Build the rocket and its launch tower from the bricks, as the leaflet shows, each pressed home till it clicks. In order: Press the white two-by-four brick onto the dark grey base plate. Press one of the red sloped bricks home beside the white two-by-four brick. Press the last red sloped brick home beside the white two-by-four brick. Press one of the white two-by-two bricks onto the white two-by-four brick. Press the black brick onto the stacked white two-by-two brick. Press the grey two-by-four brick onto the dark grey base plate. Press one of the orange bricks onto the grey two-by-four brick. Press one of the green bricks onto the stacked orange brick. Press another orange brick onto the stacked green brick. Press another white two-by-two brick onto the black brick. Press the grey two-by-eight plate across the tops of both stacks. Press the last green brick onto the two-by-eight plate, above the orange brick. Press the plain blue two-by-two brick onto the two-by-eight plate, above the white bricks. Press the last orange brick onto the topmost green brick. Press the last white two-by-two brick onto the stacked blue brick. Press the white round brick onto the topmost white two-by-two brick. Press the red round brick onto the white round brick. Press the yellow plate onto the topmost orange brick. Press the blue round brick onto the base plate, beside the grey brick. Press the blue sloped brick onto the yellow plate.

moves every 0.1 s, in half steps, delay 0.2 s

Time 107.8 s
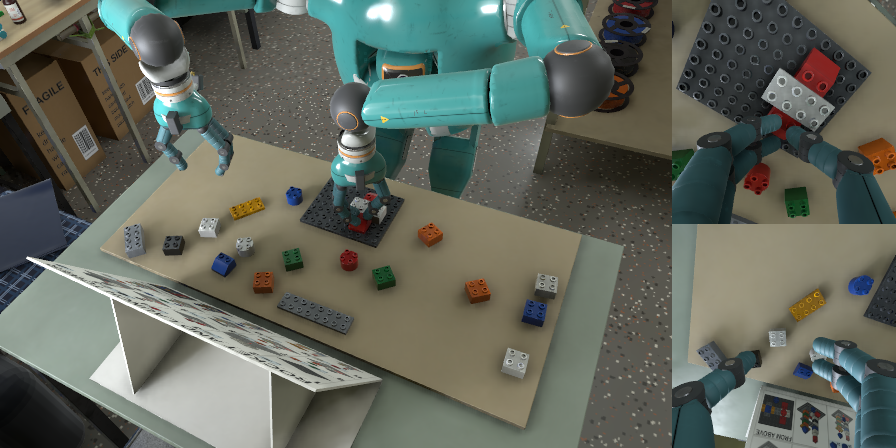C548 R422656426500600500599500488054t500464646i512535646m488535646e389612492 L490683416500600500600500506004t500511645i512490646m488490647e561608399

Lt500501501
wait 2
L502510500
L502502500
L500496500
L500492500i500501500
L500486500i500501500
L500480500
L500480500
L498480500
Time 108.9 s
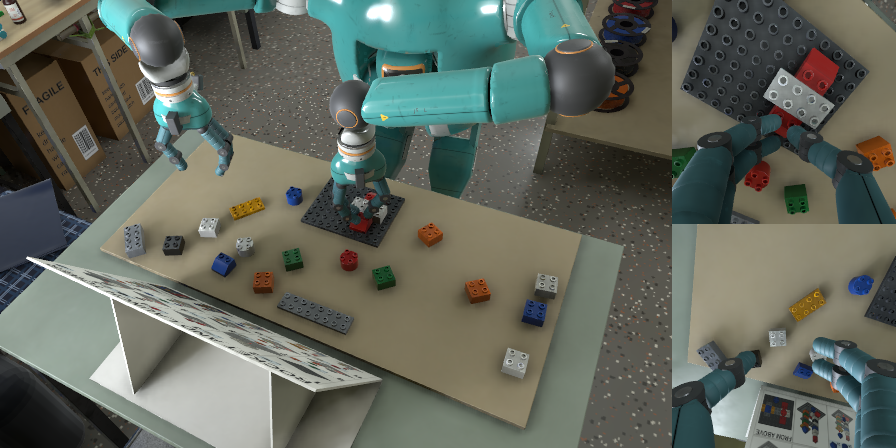C548 R422656426500600500599500488054t500464646i512535646m488535646e389612492 L490682416500600500600500506005t500511646i512490647m488490647e561607400

L498488500
hold
hold
R498510496i500499500m500499500 L510486497500496500500t500501500i500498500m500499500
R497520494t500501500i500499500m500499500 L523472491500490500500t500503500i500496500m500497500
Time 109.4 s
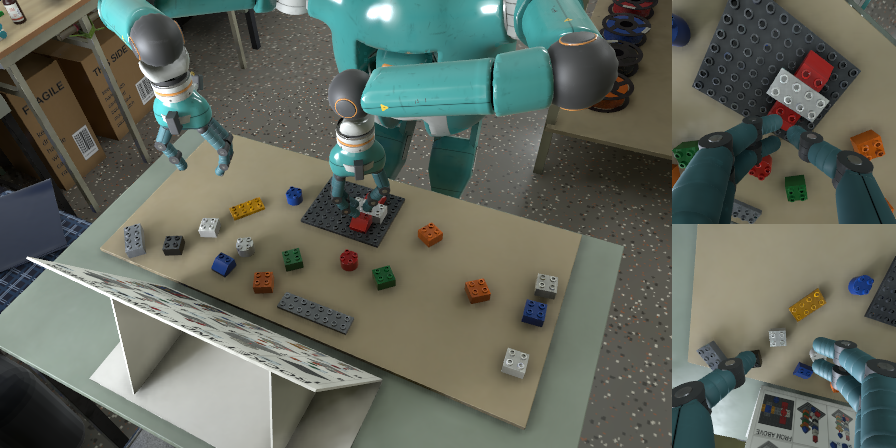C548 R422656426500600500599500488054t500464646i512535646m488535646e389612492 L490678416500600500600500506004t500511646i512490647m488490647e561605400

R497528492t500505499i500497500m500497500 L540468481500484500500t500505500i500495500m500495500
R495536489t500502500i500498500m500498500 L557472475500480500500t500503500i500497500m500497500
R493540489t500504499i500497500m500497500 L571478469500476500500t500506500i500494500m500494500
R491540489t500500501i500500501m500500501 L577484468500476500500t500503500i500497500m500497500
R490542487t500500501i500499500m500499500 L579486468500476498500t500507500i500492500m500492500e580488514
